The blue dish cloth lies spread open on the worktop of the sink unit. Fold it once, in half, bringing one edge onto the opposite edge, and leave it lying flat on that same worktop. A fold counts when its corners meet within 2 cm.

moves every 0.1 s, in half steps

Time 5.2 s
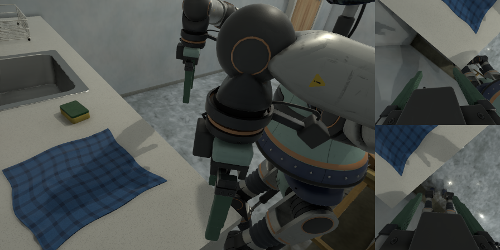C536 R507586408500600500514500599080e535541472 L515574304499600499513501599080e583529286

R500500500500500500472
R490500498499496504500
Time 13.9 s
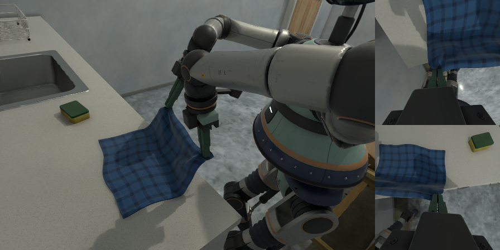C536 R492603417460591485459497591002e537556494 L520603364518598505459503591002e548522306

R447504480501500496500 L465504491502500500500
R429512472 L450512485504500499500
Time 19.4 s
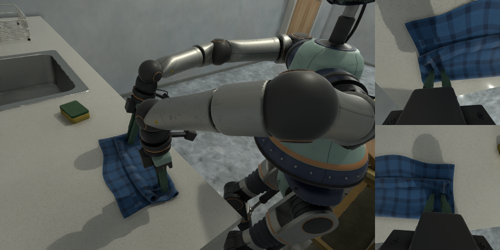C536 R464628401473595486458501591016e532568458 L494627356511599505459500591016e535534312

R487496503502502509500 L491496496
R479496503500502508500 L482496489500500500500
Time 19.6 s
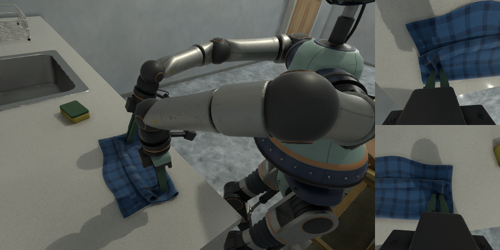C536 R462628402469594487458499591006e532568459 L494627356511599506459499591006e535534312

R478492498498500510500 L477488486
R477486494495500511500 L474480487
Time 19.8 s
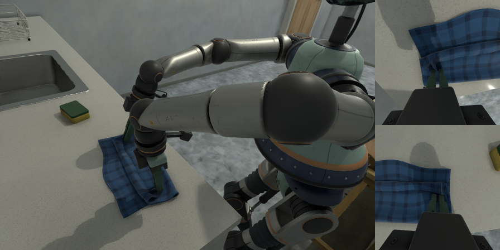C536 R460627401466593486459499591006e532568459 L491626355511599505459500591006e535534312

R474484489491500510500 L471478482
R469488486491500510500 L467480475
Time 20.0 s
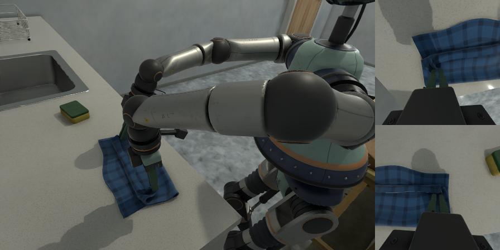C536 R457625400462591483459500591006e532568458 L488623353511599505459500591006e534534312

R463494484490498514500 L460490471505500503500
R457498481487498519500 L453500467506500508500
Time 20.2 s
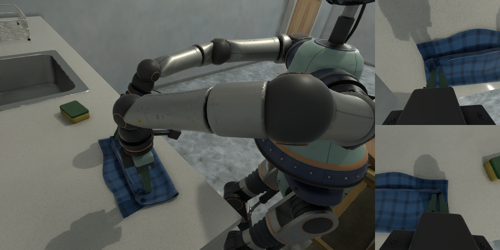C536 R453625399458589480458501591006e533568457 L484622350511599507459498591006e534535312

R451506481483500525500 L448512462499498518500
R451510481484500529500 L448520462492498525500
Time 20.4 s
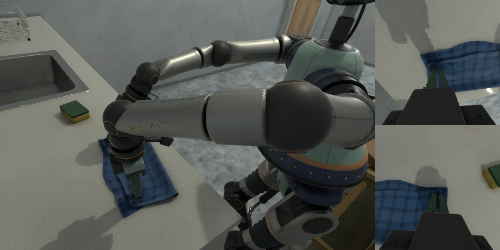C536 R449625397453585476458502591006e533570457 L479622347507599508459495591006e534537311

R452508486484502531500 L452518461489500526500
R460502488486500530500 L459510465491500520500
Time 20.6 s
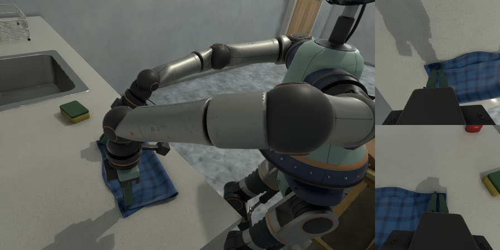C536 R444626395444578471458503591006e533573457 L474625342497600505459495591006e535537310

R481476495491500518500 L478480482495500511500
R500454500 L497456497
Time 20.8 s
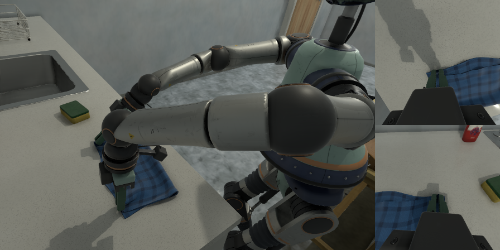C536 R440626394437570468457503590006e533574459 L470625339491600502459495591006e535536310

R505460503 L503462503500500502500
hold
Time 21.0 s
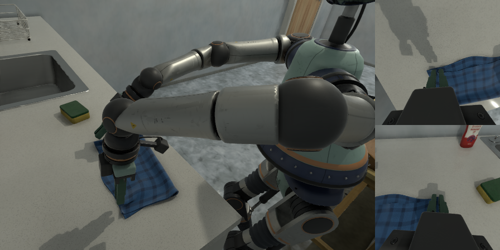C536 R441619394435569467457503590006e532571461 L470619339490599502459494591006e537534309

hold
hold
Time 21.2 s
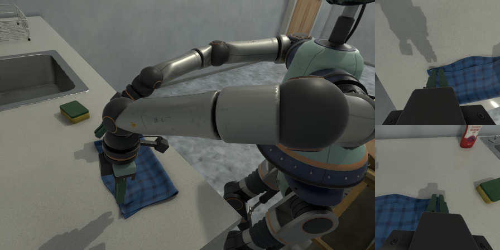C536 R441619394436569468458503590006e532571461 L470619339490599502459494591006e537534309

R497514495 L515518491
R492530492 L527536482
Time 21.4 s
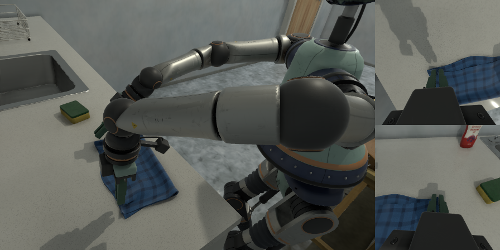C536 R441620394436569467457503590006e533572460 L471621339490599501459495591006e537535308

R490536499 L521538483
R491532510 L508528492
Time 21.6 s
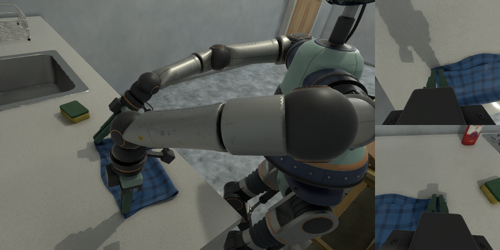C536 R439624393436569468457503590006e533574458 L474625336490599502459494591006e538536306

R493522513 L503520497
R494514509 L501512496
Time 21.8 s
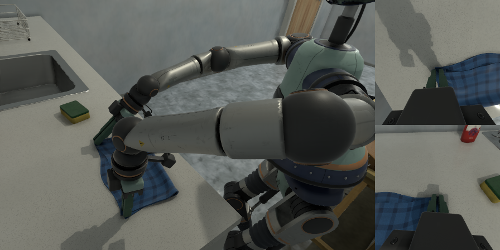C536 R439627395436569467457503590006e533575457 L474627336490599501459494591006e538537306

R494508509 L504506493
R493504513 L506504491
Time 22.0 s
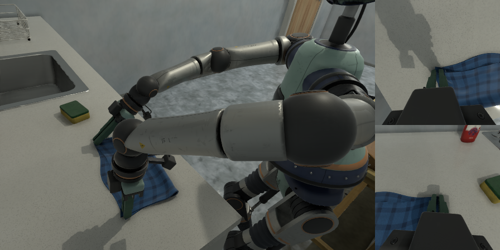C536 R438627395436569467457503590006e534575457 L474627336489599502459494591006e538537306

L504504493
hold
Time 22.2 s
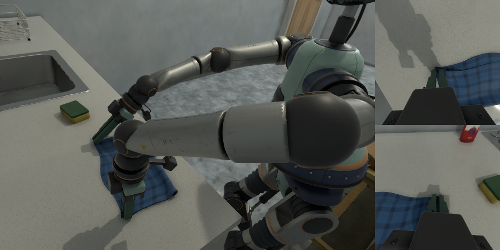C536 R438627396436569467457503590006e533576457 L475627335489599502459494591006e539537305

R499504504
hold
R499500504 L500500498
